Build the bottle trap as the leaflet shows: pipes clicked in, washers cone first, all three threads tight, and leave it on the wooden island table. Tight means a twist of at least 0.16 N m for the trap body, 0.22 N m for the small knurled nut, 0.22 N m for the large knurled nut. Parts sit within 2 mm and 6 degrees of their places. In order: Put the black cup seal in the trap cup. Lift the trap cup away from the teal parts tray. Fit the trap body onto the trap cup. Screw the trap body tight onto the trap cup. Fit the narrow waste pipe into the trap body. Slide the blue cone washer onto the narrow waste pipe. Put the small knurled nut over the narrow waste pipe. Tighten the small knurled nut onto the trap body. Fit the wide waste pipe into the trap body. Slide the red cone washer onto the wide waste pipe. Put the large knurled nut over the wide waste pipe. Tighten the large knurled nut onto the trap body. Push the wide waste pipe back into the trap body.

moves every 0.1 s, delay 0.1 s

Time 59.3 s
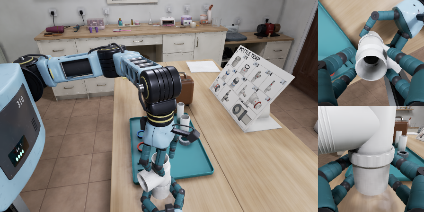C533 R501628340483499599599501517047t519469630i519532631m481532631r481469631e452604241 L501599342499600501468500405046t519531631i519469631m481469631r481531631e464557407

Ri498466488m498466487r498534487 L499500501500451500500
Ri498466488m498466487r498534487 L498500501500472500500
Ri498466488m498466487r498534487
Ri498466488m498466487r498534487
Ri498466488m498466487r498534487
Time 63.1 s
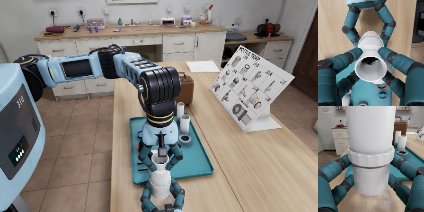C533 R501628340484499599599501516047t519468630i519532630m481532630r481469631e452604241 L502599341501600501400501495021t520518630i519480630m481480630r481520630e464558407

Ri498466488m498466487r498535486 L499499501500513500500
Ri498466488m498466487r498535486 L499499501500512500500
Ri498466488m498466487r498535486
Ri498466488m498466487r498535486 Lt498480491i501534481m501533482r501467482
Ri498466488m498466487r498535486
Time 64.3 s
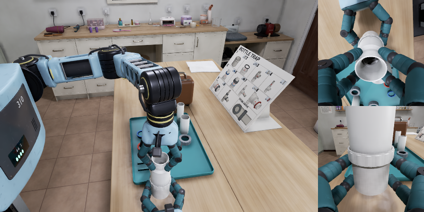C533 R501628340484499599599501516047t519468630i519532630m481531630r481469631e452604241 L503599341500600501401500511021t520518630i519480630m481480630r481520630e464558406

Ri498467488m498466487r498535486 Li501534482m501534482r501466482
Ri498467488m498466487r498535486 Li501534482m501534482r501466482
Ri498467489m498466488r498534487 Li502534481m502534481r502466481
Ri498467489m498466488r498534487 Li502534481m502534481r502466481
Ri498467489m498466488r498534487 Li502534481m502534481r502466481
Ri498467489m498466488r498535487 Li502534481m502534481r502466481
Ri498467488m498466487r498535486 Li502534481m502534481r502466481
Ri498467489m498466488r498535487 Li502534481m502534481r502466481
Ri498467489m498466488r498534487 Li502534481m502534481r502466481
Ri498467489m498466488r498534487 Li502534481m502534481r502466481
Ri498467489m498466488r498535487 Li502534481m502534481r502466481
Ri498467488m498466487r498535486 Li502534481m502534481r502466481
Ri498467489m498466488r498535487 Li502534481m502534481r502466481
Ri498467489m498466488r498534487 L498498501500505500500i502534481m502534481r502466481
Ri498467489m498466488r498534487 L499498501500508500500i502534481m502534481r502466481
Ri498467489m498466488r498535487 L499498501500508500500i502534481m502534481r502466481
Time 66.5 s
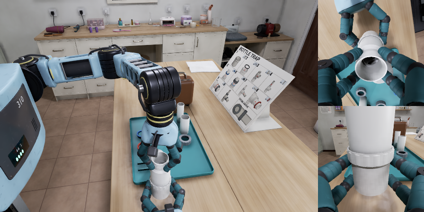C533 R501628341485499599599501516047t519468631i519531630m481531630r481469631e452604241 L503599341501600501402501520021t520517630i519480630m481481630r481520630e464558406

Rt500501500i500501500m500499500r500501500 L498498501500502500500i503534482m503533482r503466481
R498500501500499501500t500498500i500502500m500502500r500498500 Li503534481m503533481r503466481
Rt500496500i500504500m500504500r500496500 L499498501500503500500i503534482m503533482r503466481
Rt500491500i500509500m500509500r500491500 L499505501i503534482m503534481r503466481
R499499500500499499500t500491500i500510500m500510500r500490500 L499516501500500500500i503534482m503534481r503466481
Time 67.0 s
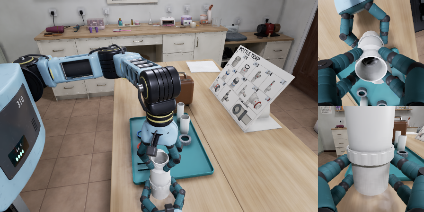C533 R501628341484499599599501516054t519465631i519534630m481534630r481465631e452604241 L503599341501600501402501522021t520518630i519481630m481480630r481520630e464558407

Rt500494500i500507501m500507501r500493500 L498529501i503534482m503534481r503466481
Rt500498500i500503501r500497500 L498537501i503534482m503534481r503466481
R499499500 L498537501i503534482m503534481r503466481
L498531501i503533482m503534481r503466481
L499521501i503533482m503534481r503466481
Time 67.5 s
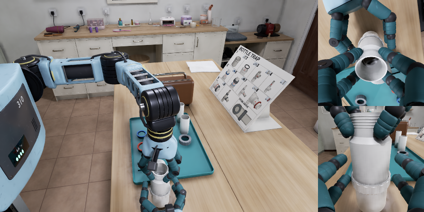C533 R501628340483499599599501517069t519458631i519542631m481543631r481458631e452604241 L503611341501600501402500521021t520518630i519481630m481480630r481520630e465563407

Rm500499500 L498512501i503533482m503534481r503466481
Li503533482m503534481r503466481
Li503533482m503534481r503466481
L499499501i503533482m503534481r503466481
Li503533482m503534481r503466481
Rt500506500i500494500m500495500r500506500 Li503533482m503534481r503466481
Rt500512500i500488500m500489500r500512500 Li503533482m503534481r503466481
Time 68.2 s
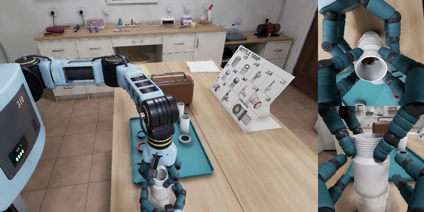C533 R501628340483499599599501517069t519458631i519542631m481542631r481458631e452603241 L503616341501600501402501521021t520518630i519481630m481480630r481520630e465566408

Rt500512500m500488500r500512500 Li503533482m503534481r503466481
Rt500511500i500488500m500488500r500512500 Li504533482m503534481r503466481
Rt500504499i500494499m500494499r500506499 Li504533482m504534481r503466481
Rt500513497i500479495m500480495r500520495 Li504533482m504534481r504466481
Rt500522493i500466488m500466488r500533488 Li504533482m504534481r504466481
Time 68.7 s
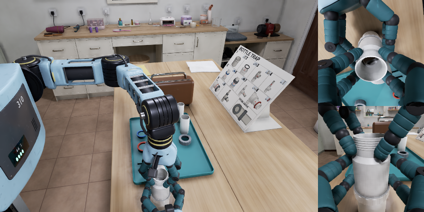C533 R501628340483499599599501517050t519467631i519533632m481533632r481468631e452603241 L503616341501600501402501521021t520518630i519481630m481480630r481520630e465566408

Rt500524492i500463486m500463486r500536486 Li504533482m504534481r504466481
Li504533483m504534481r504466481
Rt500523493 Li504533483m504534481r504466481
Li504533482m504534481r504466480
Lt499490496i502518493m502519492r502481492
Lt500499500i500501500m500501500r500500501
L498499501500499500500t500502500i500498500m500498500r500502500
Lt500504500i500496500m500496500r500504500
L499492502500498500500t499511500i500491500m500491500r500510500
L499478503500498500500t499512500i500490500m500489500r500511500
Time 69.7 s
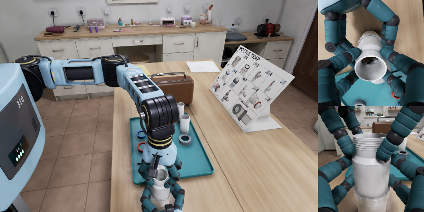C533 R501628340483499599599501517047t519469630i519532631m481532631r481469631e452603241 L502616341501600501402501520029t520522631i519476631m481476631r481523631e465566408

L502470512500493500500t499509500i500491500m500492500r500507500
L505472528500487500500t499503500i500497500m500497500
L508481544500481500500
L511491555500477500500
L512498560500476500500
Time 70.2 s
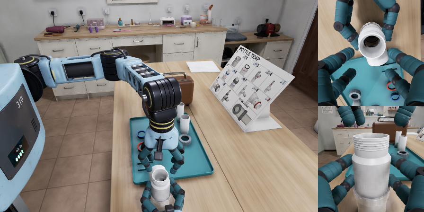C533 R501628340483499599599501517047t519469630i519532631m481532631r481469631e452603241 L504607348501600501400501508047t519531631i519468631m481468631r481531631e464562413

L512502562500475501500
L512503562501475501500
L512503562501475500500
L512503562501476500500
L513504561500476500500
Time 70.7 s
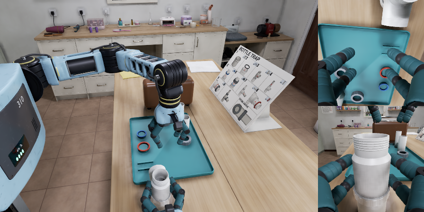C533 R501628340483499599599501517047t519469630i519532631m481532631r481469631e452603241 L510607372500600501403500474046t518531631i519469631m481468631r481531631e459563429

L513504561500475500500
L513503561501475500500
L513503561501475500500
L513503562501476500500
L513504562501476500500
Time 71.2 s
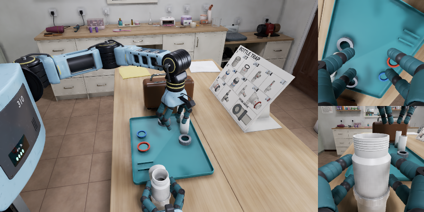C533 R501628340483499599599501517047t519469630i519532631m481532631r481469631e452603241 L516609400499600501420500440046t518531631i519469631m481468631r481531631e451564442

L513503561501476500500
L513503561501475500500
L513503561501475499500
L513504561501476499500
L512504561500476499500
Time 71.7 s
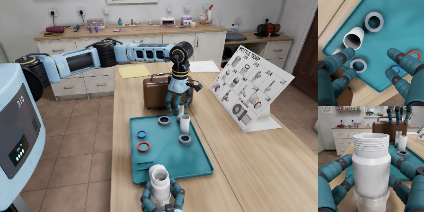C533 R501628340483499599599501517047t519469630i519532631m481532631r481469631e452603241 L521610423499600501443500418046t518531631i519469631m481468631r481531631e448564446

L511503557500477499500
L510502551501479499500
L507501538501485500500
L504500522501491500500
hold
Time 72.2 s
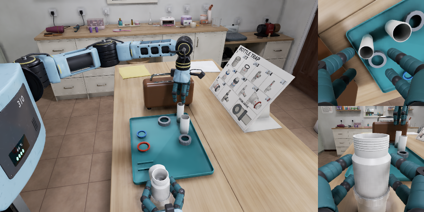C533 R501628341483499599599501517047t519469630i519532631m481532631r481469631e452603241 L525612445499600500470499405046t518531631i519469631m481468631r481531631e449564445

hold
L499499500501500499500
hold
hold
L498512497t500496500i500505500m500505500r500495500
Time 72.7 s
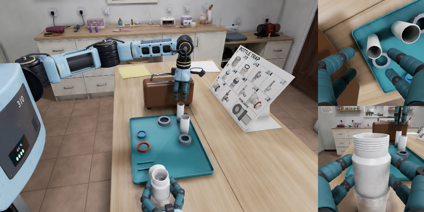C533 R501628340483499599599501517047t519469630i519532631m481532631r481469631e452603241 L526612447499600501473500404046t518531631i519469631m481468631r481531631e449564444

L497525494
L497537494t500496500
L498540496i500504500m500504500r500496500
L498536498t500492498i500513497m500512497r500487497
L499528498t500497499i500504499m500504499r500495499
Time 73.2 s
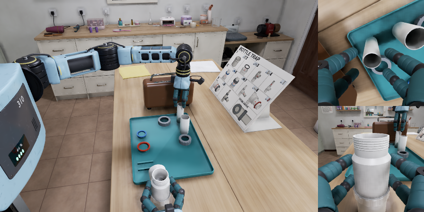C533 R501628340483499599599501517047t519469630i519532631m481532631r481469631e452603241 L526623446499600501473500404037t518527631i519474631m481474631r481526631e449570445

L499517499t500500501i500498501m500499501r500502501
hold
Lr500505501
L498500499t500501500i500498500
Lm500499500
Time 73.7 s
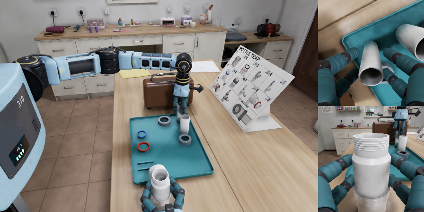C533 R501628340483499599599501517047t519469630i519532631m481532631r481469631e452603241 L526629446499600501473500404035t518526631i519474631m481475631r481526631e449571445

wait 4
L499500499
hold
hold
hold
Lt500494500i500506500m500506500r500494500
L498499500t500488500i500512500m500512500r500488500
L498499500500501500500t500488500m500512500r500488500
Lt500498499i500503499m500504499r500496499
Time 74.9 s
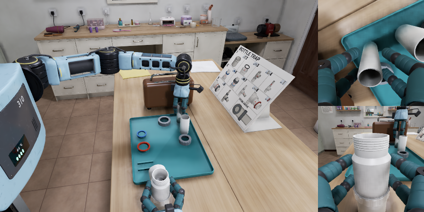C533 R501628340483499599599501517047t519469630i519532631m481532631r481469631e452603241 L526629445499600501473500404027t518521631i519478631m481478631r481522631e449572445

Lt500491496i500515494m500516494r500485494
L498496499500501500500t500498500i500504499m500504499r500496499
L499484499500500500500t500489497i500516494m500516494r500484494
L499470499500499500500t500483492i500524487m500524487r500475487
L499459499500498500500t500479489i500529482m500529482r500470482
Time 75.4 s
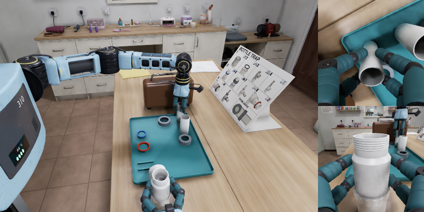C533 R501628340483499599599501517047t519469630i519532631m481532631r481469631e452603241 L526627445499600501472500404007t519512630i519489629m481490629r481511629e449570445

L497452498500496500500t500483491i500525485m500525485r500475485
L496449493500491500500t499486494i500523488m500521488r500478488
L495448484500485500500t498488494i500521489m500517490r500483490
L492457469500480500500t498489495i500519490m500515491r500484491
L488467454500477500500t498490495i500518491m500514492r500486492
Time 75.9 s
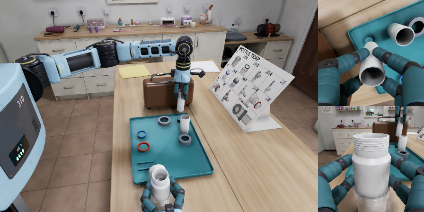C533 R501628340483499599599501517047t519469630i519532631m481532631r481469631e452603241 L525608442499600501484500401003t520510629i519490629m481495628r481506628e448562445

L485478444500475500500t498491496i500517492m500513493r500487493
L483484439500474501500i500516492m500512493
Rt500522494r500534487 L482489436499474501500m500511494r500488494
L482491435499474501500i500515493
L483492434499474500500
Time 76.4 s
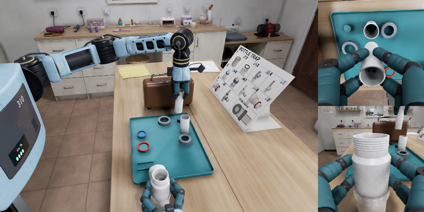C533 R501628340483499599599501517047t519469630i519532631m481532631r481469631e452603241 L519599420499600501519501402004t520510629i519490629m481494628r481507628e449561444

L483492434499474500500t498492496r500489494
L483492434499474500500
L483492434499474501500
L483492434499474501500
L483492434499474501500t499491496i500516492m500512494r500488494
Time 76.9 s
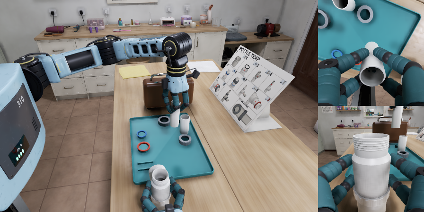C533 R501628340483499599599501517047t519469630i519532631m481532631r481469631e452603241 L513597395499600500549500413004t520510629i519490629m481494628r481507628e453560438

L483491435500474500500e516490467
L482490436500474500500e513482465
L482490437500474500500e512480463
L482491437499474500500
L483490436499474500500
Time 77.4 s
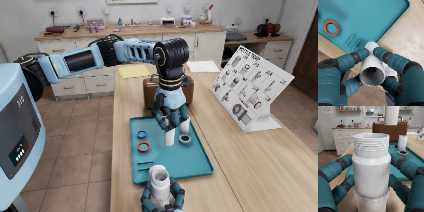C533 R501628340483499599599501517047t519469630i519532631m481532631r481469631e452604241 L507593368499600500577501437004t520510629i519490629m481495628r481507628e459555425

L484492437499475500500
L486497445499479500500
L488502456499484500500
L491504472499490500500
hold
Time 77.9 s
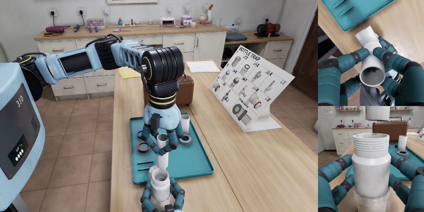C533 R501628340483499599599501517047t519469630i519532631m481532631r481469631e452603241 L501591344499600500593501464004t520510629i519490629m481495628r481507628e463551408

hold
hold
hold
hold
hold
hold
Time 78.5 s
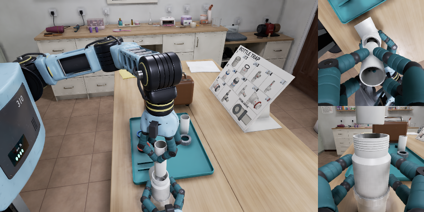C533 R501628340483499599599501517047t519469630i519532631m481532631r481469631e452603241 L500592340499600499595501468004t520510629i519490629m481495628r481507628e463551405

L499499502
hold
L499500502
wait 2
L498511501
L498521501
L498527501
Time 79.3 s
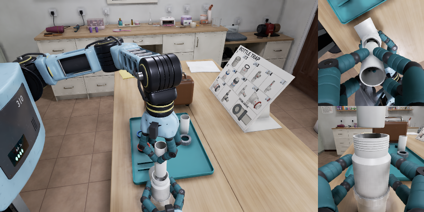C533 R501628340483499599599501517047t519469630i519532631m481532631r481469631e452603241 L500594340499600499595501468004t520510629i519490629m481495628r481507628e463552406

L499526502
L499523502
L499518502
L499511501500500499500
hold
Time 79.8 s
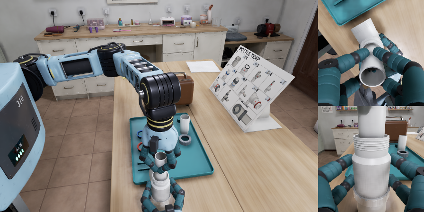C533 R501628340483499599599501517047t519469630i519532631m481532631r481469631e452603241 L500603340499600499595501468004t520510628i519490629m481495628r481507628e464556407

Lt498491496i500516492m500512493r500487493
Lt498490496i500517492m500513493
Lr500486493
Lm500513493
L499503502i500518491
L499498502
L499496502
L499496501
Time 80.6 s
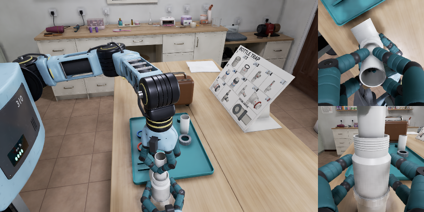C533 R501628340483499599599501517047t519469630i519532631m481532631r481469631e452603241 L500602341499600499595500468004t520510629i519490629m481495627r481507628e464556407

hold
Li500517492m500512494r500487493
hold
Lt498491496i500516492m500511494
Lt499492497i500515493r500488494
Rt500522495i500463485 Lt499498499i500507497m500503498r500496498
Lt499511502i500492501m500487502r500512502
L498499501500501500500t499520502i500481502m500476503r500523503
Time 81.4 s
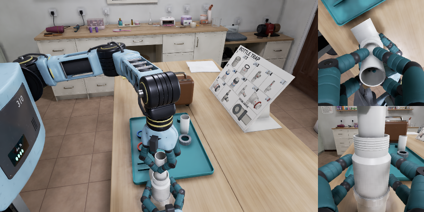C533 R501628340483499599599501517047t519469630i519532631m481532631r481469631e452603241 L500602340499600499595500468004t520510629i519490629m481494628r481507628e464556407

L499496501t499521502i500479502m500474503r500525503
L499484501t499515501i500482501m500482502r500522502
L498469502t499505500i500492500r500509500
L498452502m500498500r500502500
L497446506500503500500
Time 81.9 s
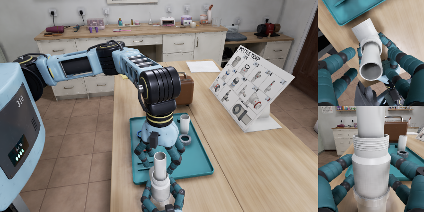C533 R501628340483499599599501517047t519469631i519532631m481532631r481469631e452603241 L500596341499600499595500468048t519532631i519468631m481469631r481533631e463552406

L494460519500508500500e493478511
L490483536500513500500e491486532
L487508549500516500500e490500549
L486524555500518501500
L485534557500519501500
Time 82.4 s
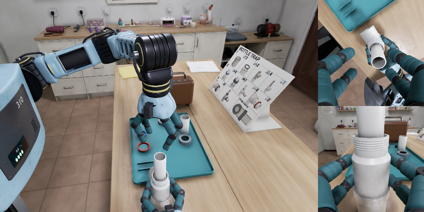C533 R501628340483499599599501517047t519469631i519532631m481532631r481469631e452604241 L498585349500600499590500457047t519532631i519468631m481469631r481531631e461547414

L484538556500519501500
L484540556501519501500
L484540556501519501500
L484540556501519501500
L485539556500519500500
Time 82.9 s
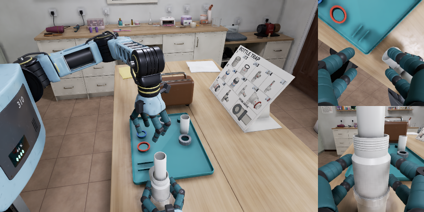C533 R501628340483499599599501517047t519469631i519532631m481532631r481469631e452604241 L493600372499600499576500435047t519532631i519468631m481469631r481531631e454555437

L485540556500519500500
L484540556500519500500
L484540556501519501500
L485539556501519501500
L485538556501519500500
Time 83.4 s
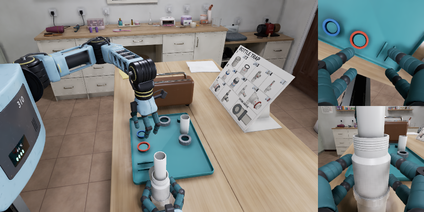C533 R501628340483499599599501517047t519469631i519532631m481532631r481469631e452604241 L487616395499600499556500417047t519532631i519468631m481469631r481531631e439564454

L486538555501518500500
L487534549500516500500
L489528540500513500500
L492517525501509500500
L496508513
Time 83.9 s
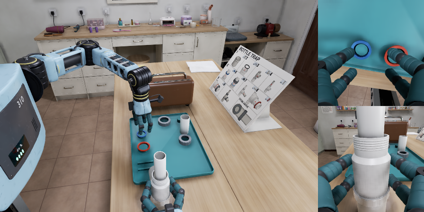C533 R501628341483499599599501517047t519469631i519532631m481532631r481469631e452604241 L482632418499600499533500405047t519532631i519468631m481469631r481531631e422570464

hold
hold
L499500500
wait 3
L499499498
hold
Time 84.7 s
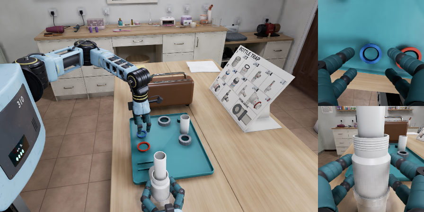C533 R501628340483499599599501517047t519469631i519532631m481532631r481469631e452604241 L482633420499600500530501405047t518532631i519468631m481469631r481531631e421570464

hold
hold
hold
L498513500
L496525501
L496530501
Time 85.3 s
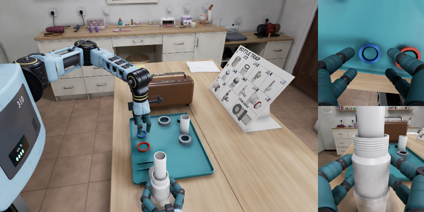C533 R501628340483499599599501517047t519469631i519532631m481532631r481469631e452604241 L482635419499600500530501405047t518532631i519468631m481469631r481531631e422571464

L497526501
L498517500
hold
hold
hold
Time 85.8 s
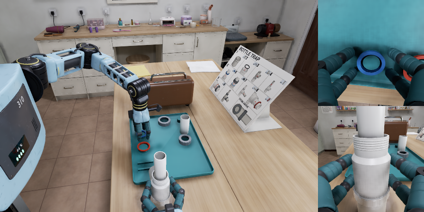C533 R501628340483499599599501517047t519469631i519532631m481532631r481469631e452604241 L481644420499600500530501405047t518532631i519468631m481469631r481531631e422573464

hold
Lt500494500i500506500m500506500r500494500
Lt500488500i500512500m500512500r500488500
L499500499500501500500t500488500m500512500r500488500
Lt500489500i500512500m500511500r500488500
Lt500498499i500503499m500504499r500496499
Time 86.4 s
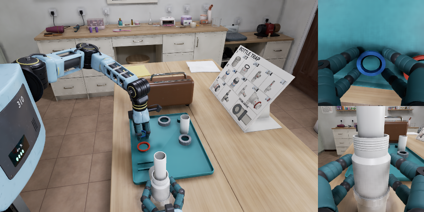C533 R501628340483499599599501517047t519469631i519532631m481532631r481469631e452604241 L481644420499600500530501405029t519522631i519477631m481477631r481523631e422573464

L499499499500501500500t500496498i500507498m500509497r500493497
Li500508497m500510496r500492497
L499497500i500507497
L499486500
L499472500500498500500i500506498m500508497
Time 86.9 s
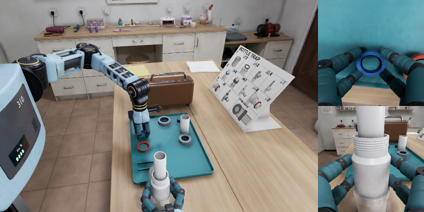C533 R501628340483499599599501517047t519469631i519532631m481532631r481469631e452604241 L481644419499600500529501404025t519521631i519480631m481479631r481521631e422573464

L499459499500496500500
L499452497500493500500
L501449491500488500500e505484499
L503448482500483500500e514483495
L507453469500479500500
